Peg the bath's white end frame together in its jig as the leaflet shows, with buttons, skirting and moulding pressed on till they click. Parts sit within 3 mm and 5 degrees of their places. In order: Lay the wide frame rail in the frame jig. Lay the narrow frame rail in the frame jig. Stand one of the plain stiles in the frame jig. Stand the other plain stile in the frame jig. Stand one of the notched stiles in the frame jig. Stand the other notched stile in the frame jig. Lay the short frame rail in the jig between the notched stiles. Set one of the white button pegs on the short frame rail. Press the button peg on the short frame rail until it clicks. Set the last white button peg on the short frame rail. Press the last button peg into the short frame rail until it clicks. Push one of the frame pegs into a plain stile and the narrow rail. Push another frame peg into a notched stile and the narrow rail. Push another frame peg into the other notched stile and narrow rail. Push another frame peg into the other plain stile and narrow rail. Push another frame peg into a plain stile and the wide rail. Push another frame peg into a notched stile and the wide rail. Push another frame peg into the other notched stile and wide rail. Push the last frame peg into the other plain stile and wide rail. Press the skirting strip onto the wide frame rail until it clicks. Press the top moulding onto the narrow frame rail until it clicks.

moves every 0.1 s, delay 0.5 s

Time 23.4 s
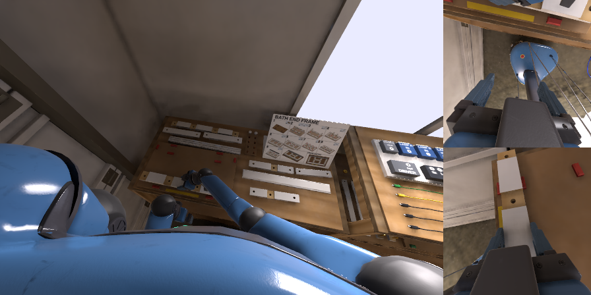C557 R442721330432573508518507598056e527640272 L455693280500600500598500481094e443634201 E512557

R502501499
R501501502500500498500
R501501504
R501502502504500499500
R500503501509500498500
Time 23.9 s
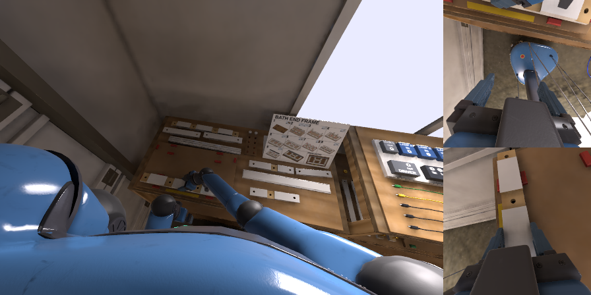C557 R443724330432573505518510598056e526639274 L455693280500600500598500481094e443634201 E512557

R500504500508500498500
R500504500504500499500
hold
hold
R500502501500500500500
